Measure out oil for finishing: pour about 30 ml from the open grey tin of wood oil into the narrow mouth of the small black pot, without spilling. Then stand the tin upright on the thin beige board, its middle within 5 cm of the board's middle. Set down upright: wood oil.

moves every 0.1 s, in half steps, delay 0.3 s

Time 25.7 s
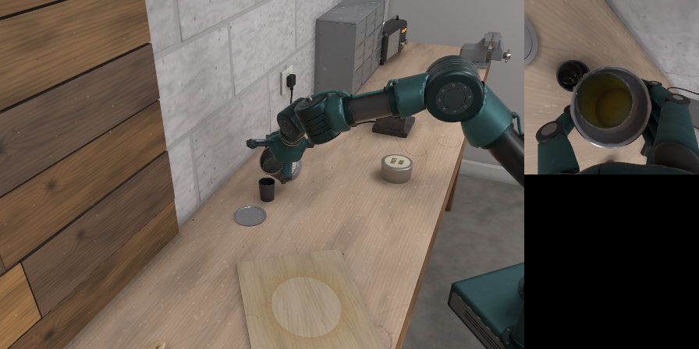C532 R512674548487581557492442581079t500450644i535540646m512547646r488547646l465540646

hold
hold
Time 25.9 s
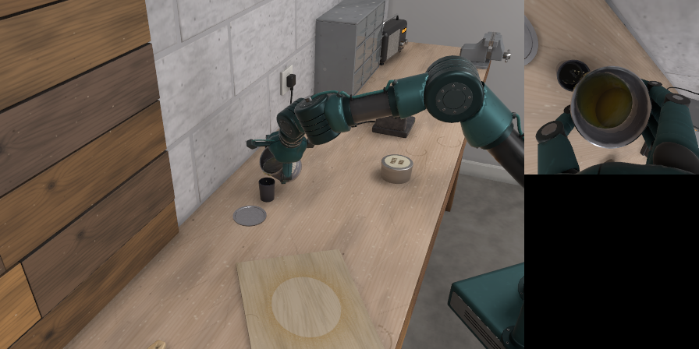C532 R512674548487581557492442581079t500450644i535540646m512547646r488547646l465540646

hold
hold
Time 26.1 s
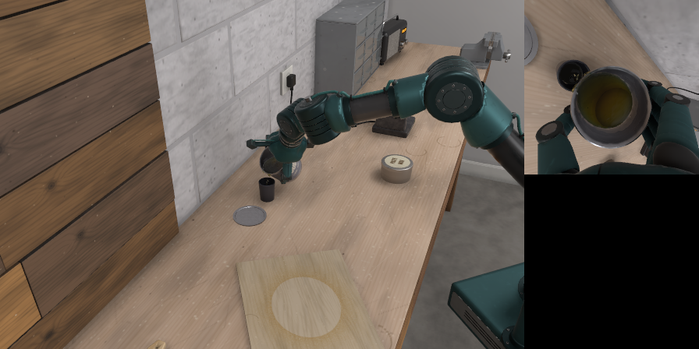C532 R512674548487581557492442581079t500450644i535540646m512547646r488547646l465540646

hold
R500498500
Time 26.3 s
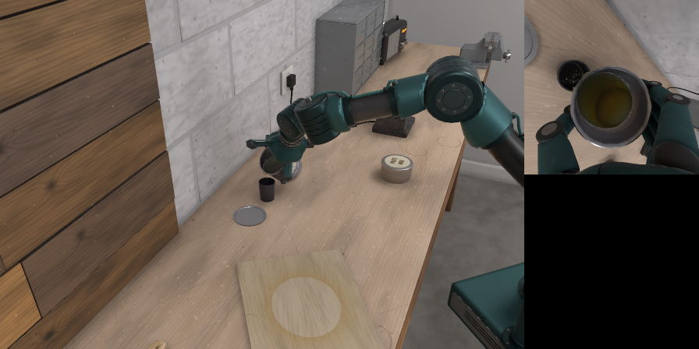C532 R512674548487581557492442581079t500450644i535540646m512547646r488547646l465540646

R500498500499500502500
R500498500496500505500
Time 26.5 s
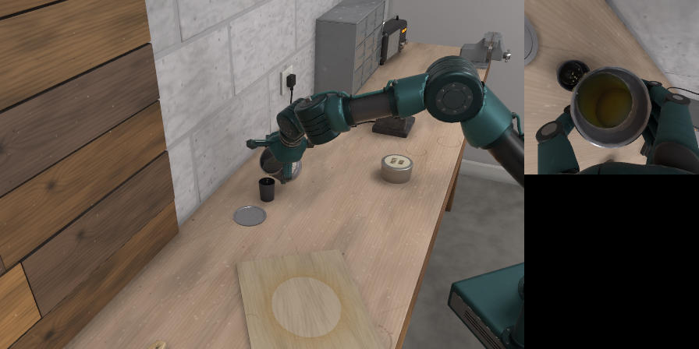C532 R512674548487581557492442581079t500450644i535540646m512547646r488547646l465540646

R502498501491500509500
R502498501490500510500
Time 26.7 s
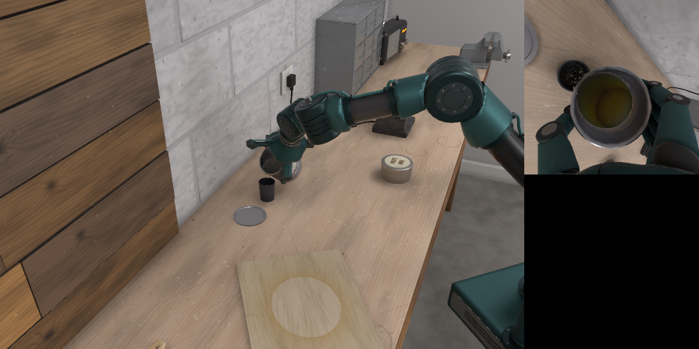C532 R512674548487581557492442581079t500450644i535540646m512547646r488547646l465540646

R502498501491500509500
R502498501492500507500
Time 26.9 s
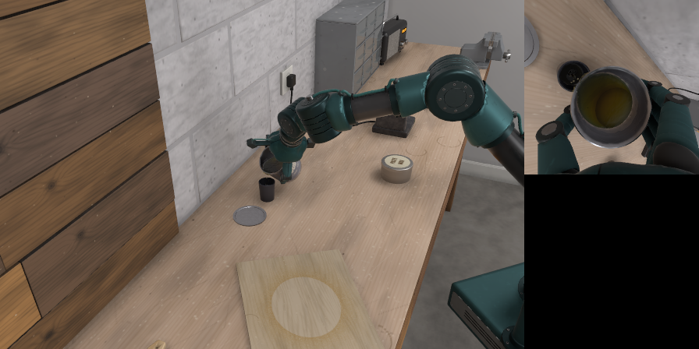C532 R512674548485582555494443582079t500450644i535540646m512547646r488547646l465540646

R502498501494500505500
hold
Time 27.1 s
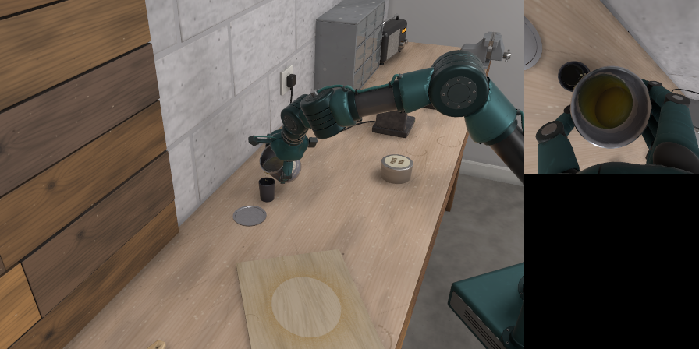C532 R512674548482583552495446584079t500450644i535540646m512547646r488547646l465540646

R500498500499500502500
R500498500
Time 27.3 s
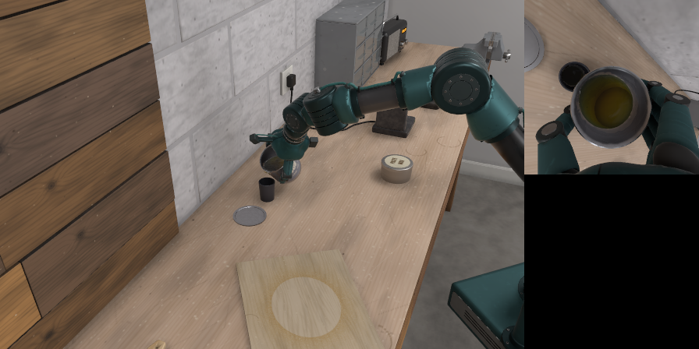C532 R512674548480584550497448585079t500450644i535540646m512547646r488547646l465540646

hold
hold
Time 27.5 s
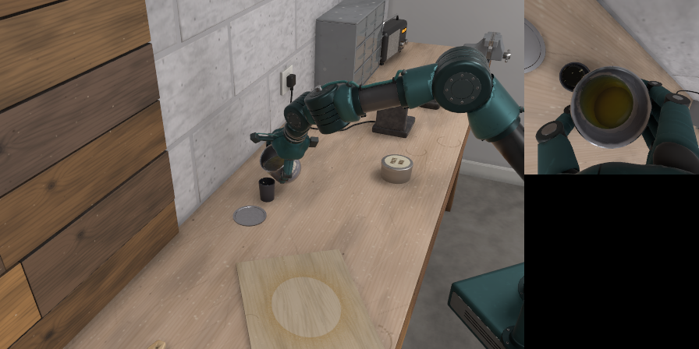C532 R512674548480584549497449586079t500450644i535540646m512547646r488547646l465540646

hold
hold
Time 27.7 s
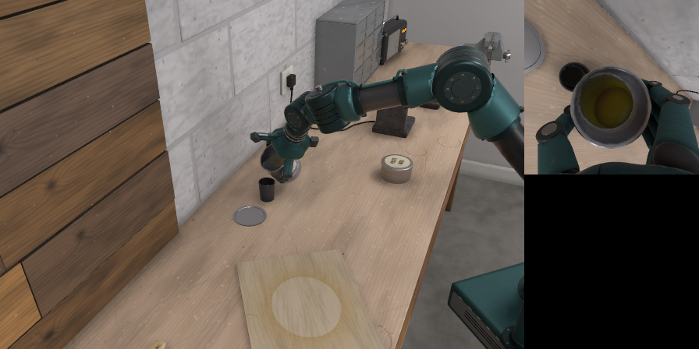C532 R512674548479584549497449586079t500450644i535540646m512547646r488547646l465540646

hold
hold
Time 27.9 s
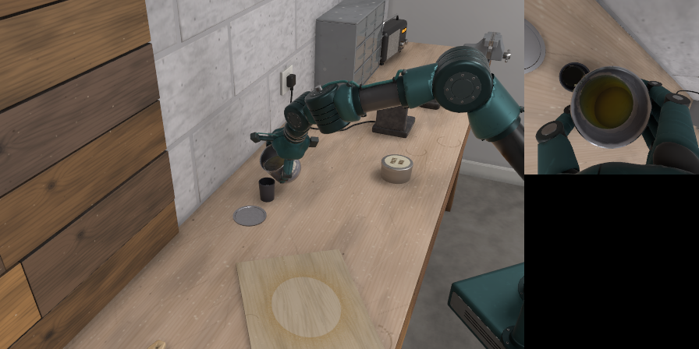C532 R512674548479584549497449586079t500450644i535540646m512547646r488547646l465540646

hold
hold
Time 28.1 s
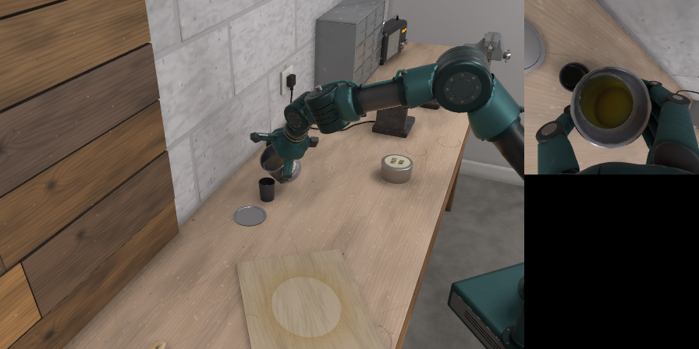C532 R512674548479584549497449586079t500450644i535540646m512547646r488547646l465540646

hold
hold
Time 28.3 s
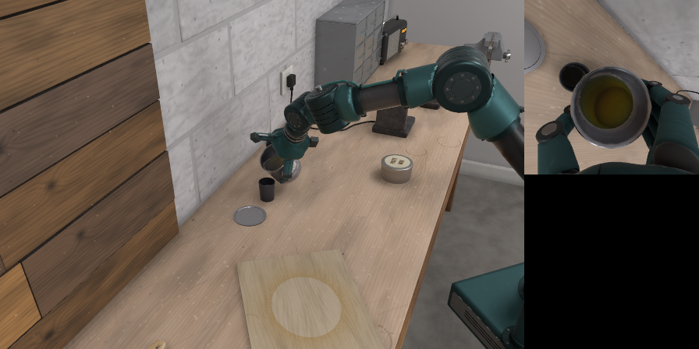C532 R512674548479584549497449586079t500450644i535540646m512547646r488547646l465540646

hold
hold
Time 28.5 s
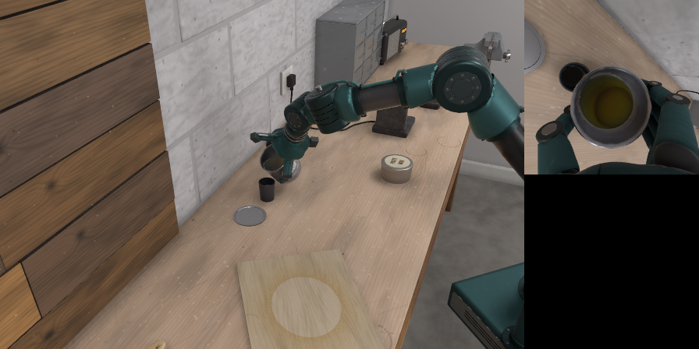C532 R512674548479584549497449586079t500450644i535540646m512547646r488547646l465540646

hold
R503496500499502502500
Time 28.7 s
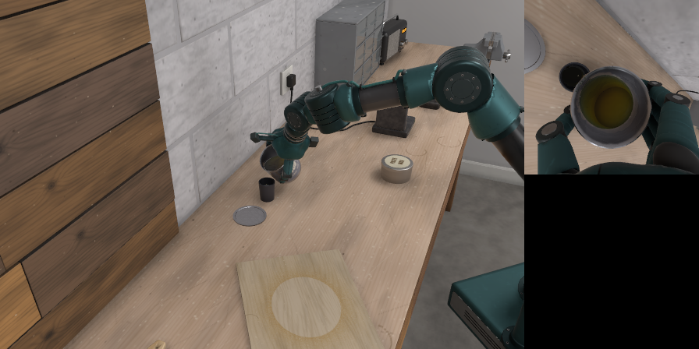C532 R512674548479584549497449586079t500450644i535540646m512547646r488547646l465540646

R503494500496504505500
R504492501493508510500
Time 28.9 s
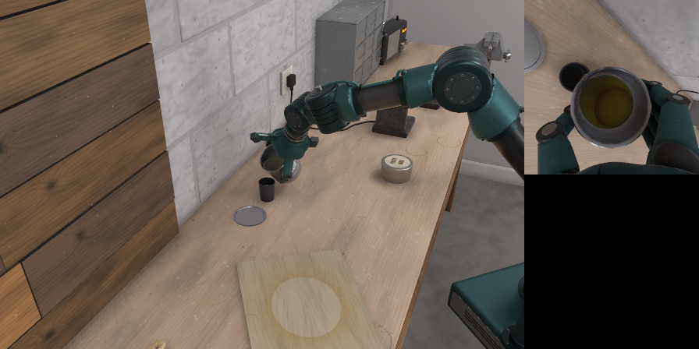C532 R512674548479584549497449586079t500450644i535540646m512547646r488547646l465540646

R507490500491510513500
R510486500489514519500
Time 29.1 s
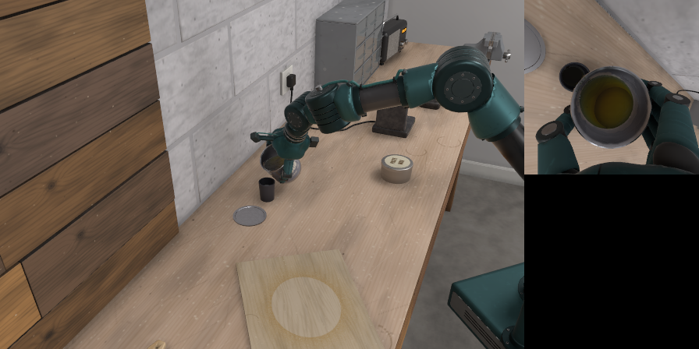C532 R512674548479585549498449586079t500450644i535540646m512547646r488547646l465540646

R511482498486518522500
R514480501484520525500
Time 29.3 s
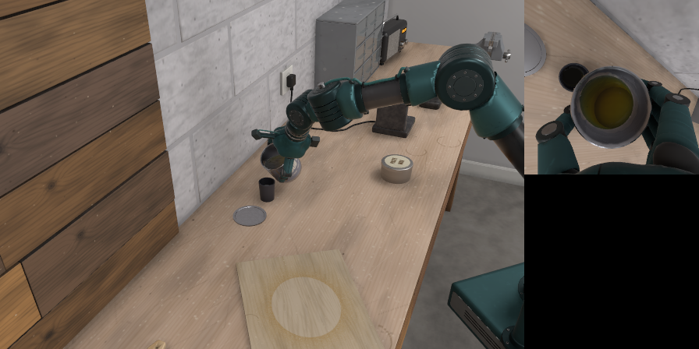C532 R513673548477585547503452588079t500450644i535540646m512547646r488547646l465540646

R514478501483522527500
R514480501481522526500
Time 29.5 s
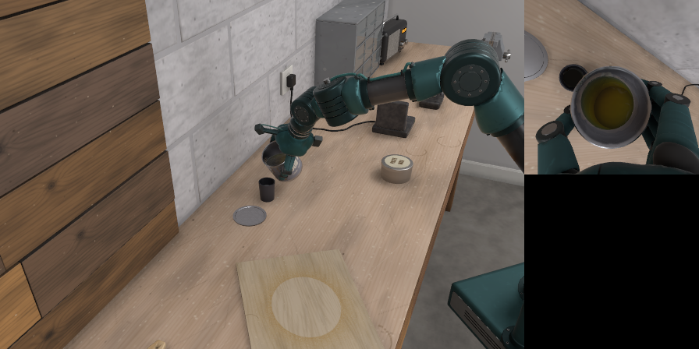C532 R514672548474585545511456589079t500450644i535540646m512547646r488547646l465540646

R514480501481522526500
R516478499482520529500
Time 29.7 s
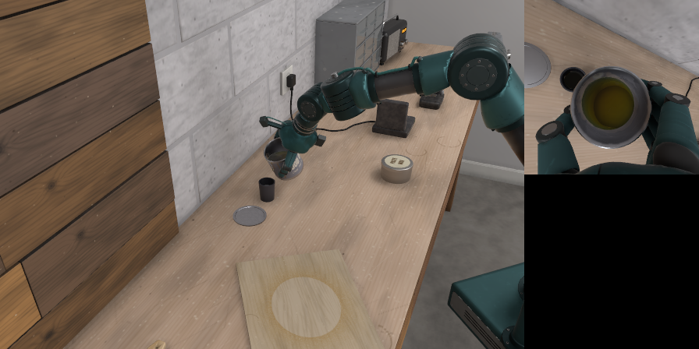C532 R515670548469585543521462590079t500450644i535540646m512547646r488547646l465540646

R515480493482518529500
R511482464482506524500
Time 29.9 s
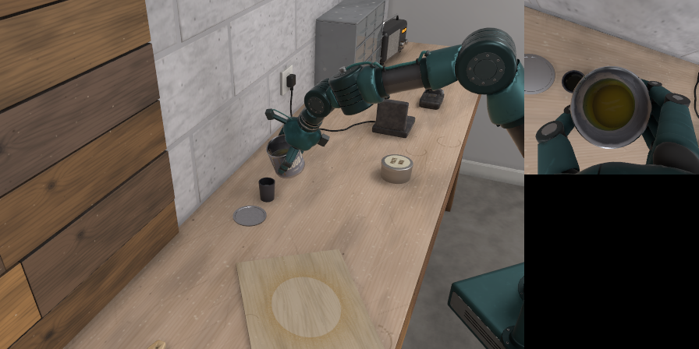C532 R516668548465585540531471590079t500450644i535540646m512547646r488547646l465540646

R506488430484490518500
R504492406489474515500
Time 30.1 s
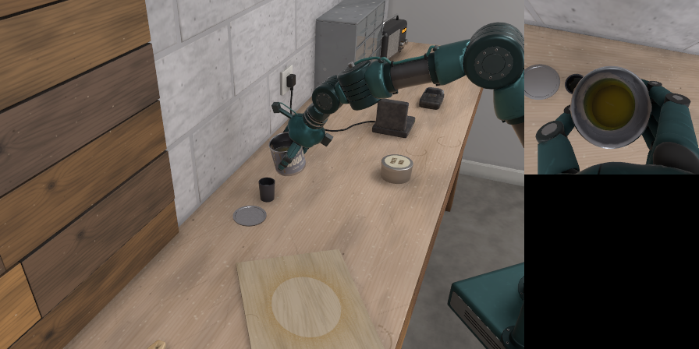C532 R518666548459583537540480589079t500450644i535540646m512547646r488547646l465540646

R501498397491464509500
R498502394494460505500
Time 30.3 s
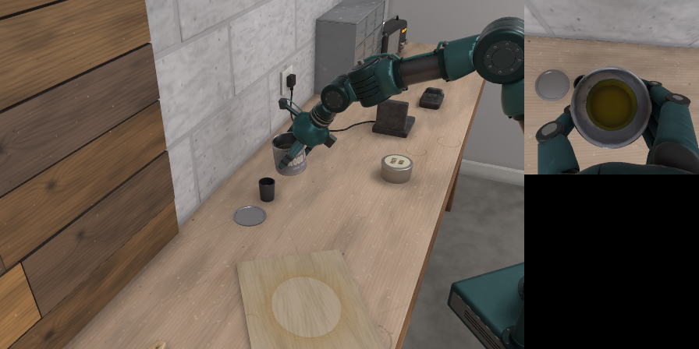C532 R518664544453582533543489590079t500450644i535540646m512547646r488547646l465540646

R496502393495460504500
R496502393496460505500
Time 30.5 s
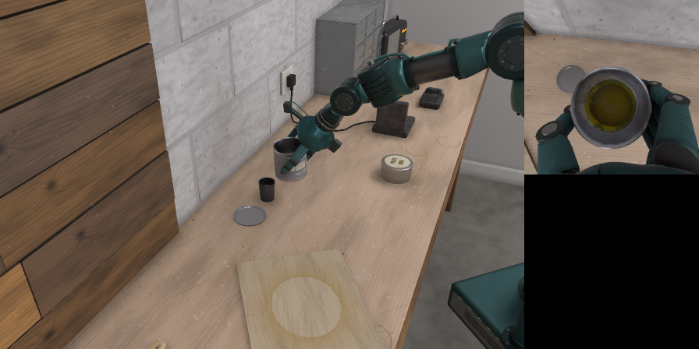C532 R519664534446581525534494594079t500450644i535540646m512547646r488547646l465540646

R496502393496460505500
R497502396496460505500
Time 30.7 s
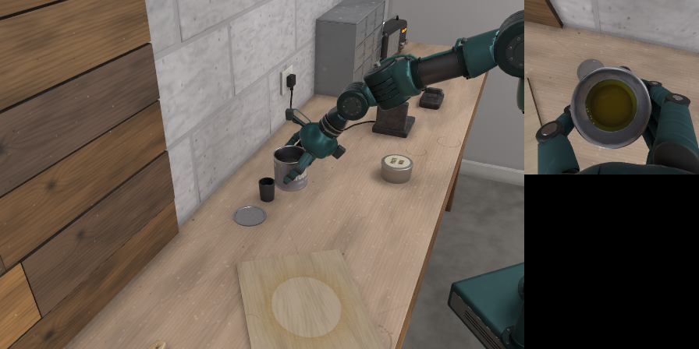C532 R518664523442580516521496598079t500450644i535540646m512547646r488547646l465540646

R498502394496460502500
R499504396496460502500
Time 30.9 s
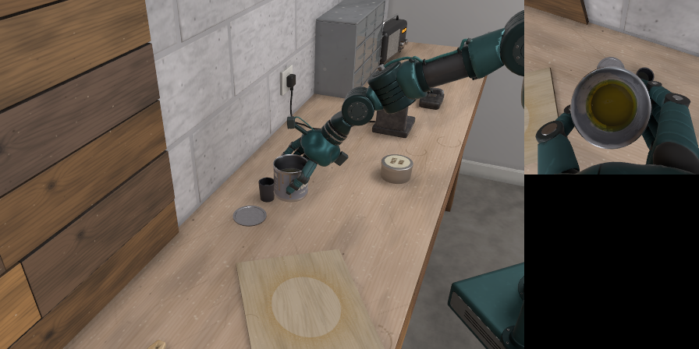C532 R518664512439579507507497600079t500450644i535540646m512547646r488547646l465539646

R501508394497458500500
R503512394499458502500
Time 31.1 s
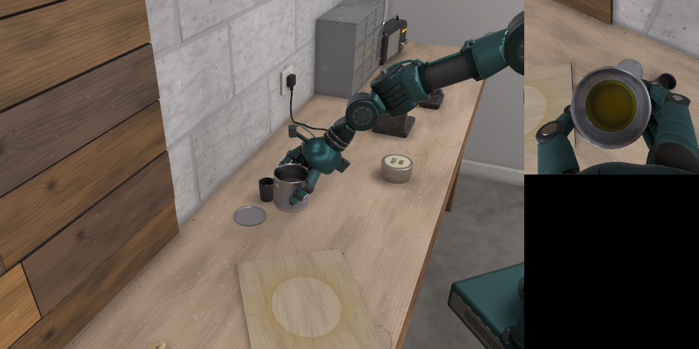C532 R517665501438578497494498600079t500450644i535540646m512547646r488547646l465539646

R505512395499460502500
R504512392500460500500
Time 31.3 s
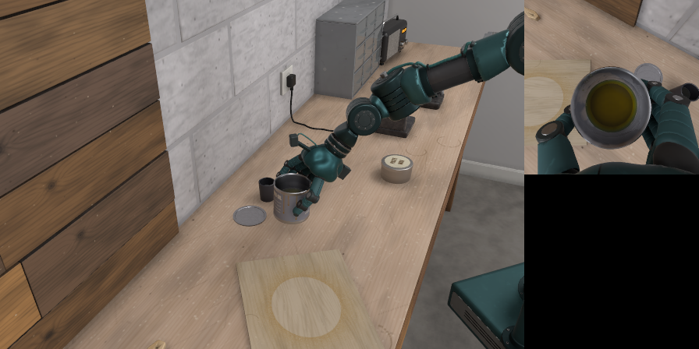C532 R517665490439578488480499598079t500450644i535540646m512547646r488547646l465539646

R504512396498460499500
R505514395498460499500
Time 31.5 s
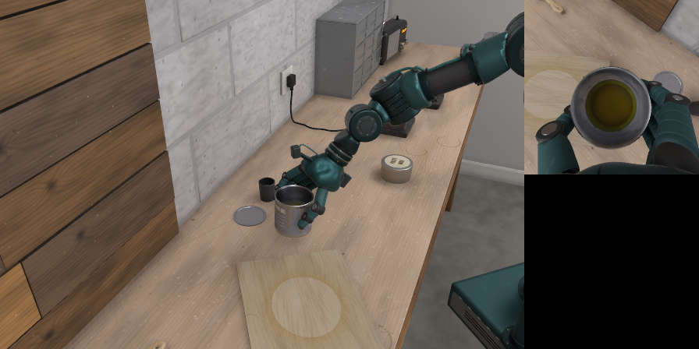C532 R518667479441578479466499594079t500450644i535540646m512547646r488547646l465539646

R505518395500462500500i500488500
R505526405501468498500
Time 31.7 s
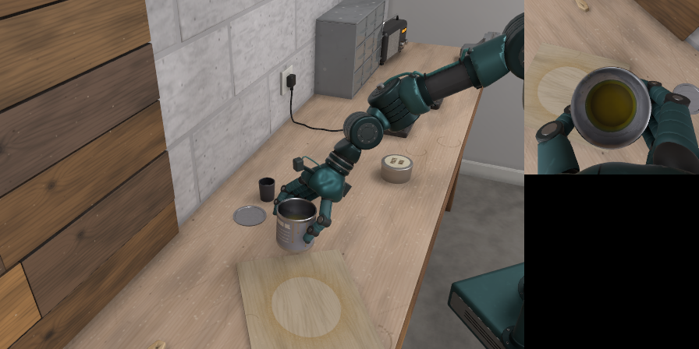C532 R518668468444578472454499589079t500450644i535540646m512547646r488547646l465539646

R503536421501476498500
R502544442501486498500
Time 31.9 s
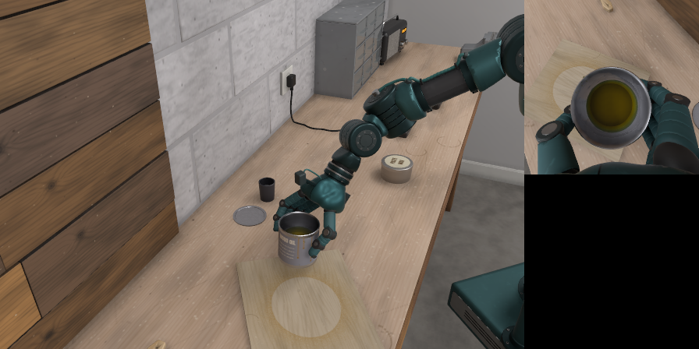C532 R519669457449578464442499581079t500450644i535540646m512547646r488547646l465539646

R501542464502494497500
R500532480
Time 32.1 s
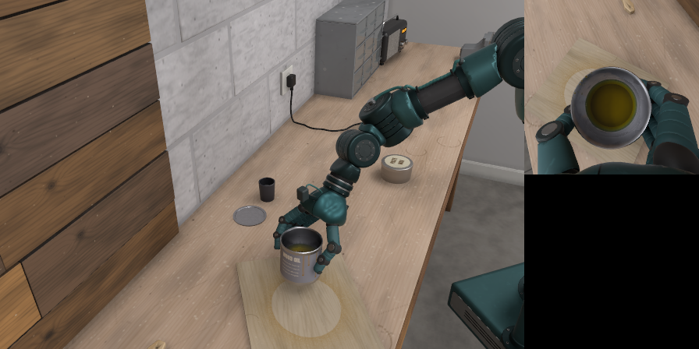C532 R519672448453578459434499575079t500450644i535539647m512547646r488547646l465539646

R500520490
R501508496
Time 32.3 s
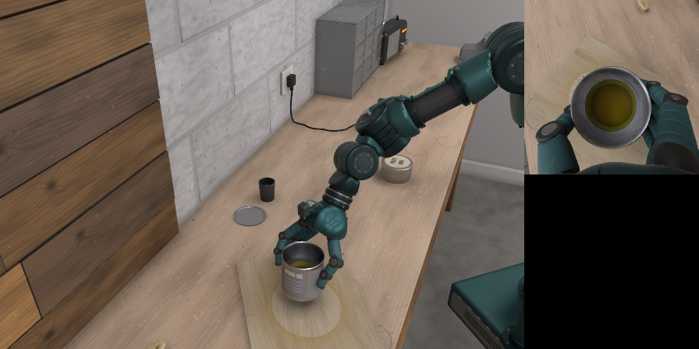C532 R520677442455579458431499572079t500450644i535539647m512547646r488547646l465539646

hold
hold
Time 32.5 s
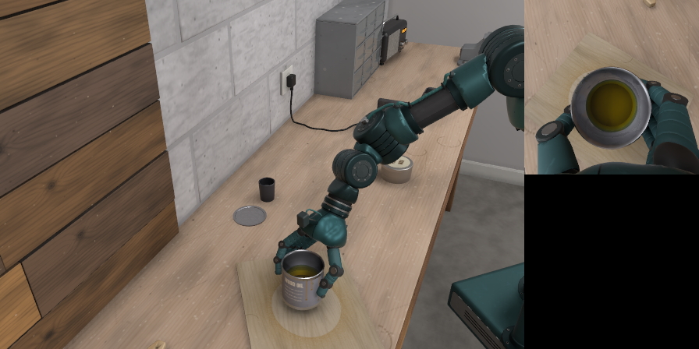C532 R519680441456580458430499572079t500450644i535539647m512547646r488547646l465539646

R500498500
hold
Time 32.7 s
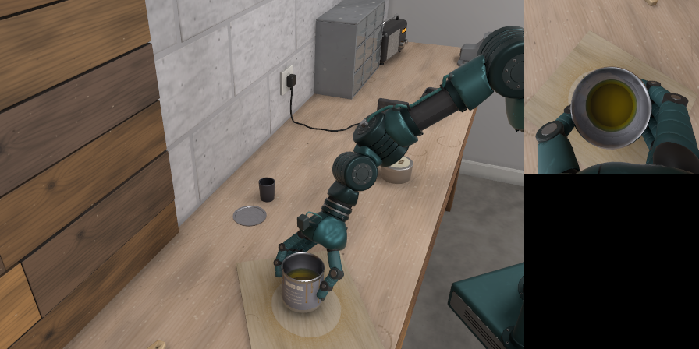C532 R519681440456580458430499572079t500450644i535539647m512547646r488547646l465539646

hold
hold
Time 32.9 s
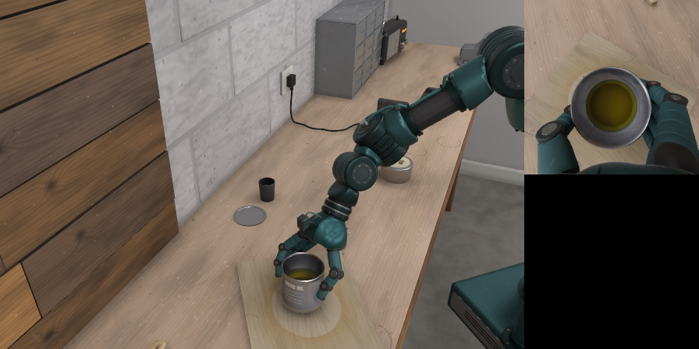C532 R520681440456580458430499572079t500450644i535539647m512547646r488547646l465539646

hold
hold
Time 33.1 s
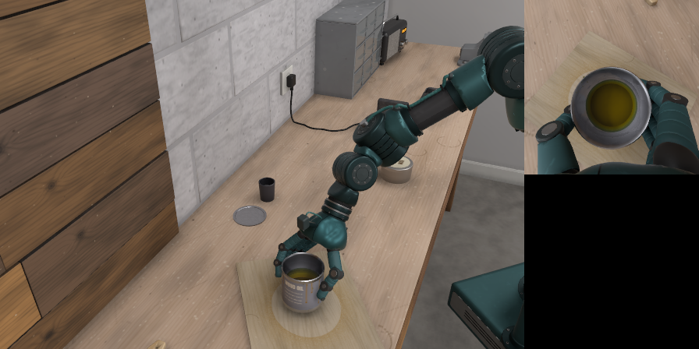C532 R519681440456580458430499572079t500450644i535539647m512547646r488547646l465539646

hold
hold
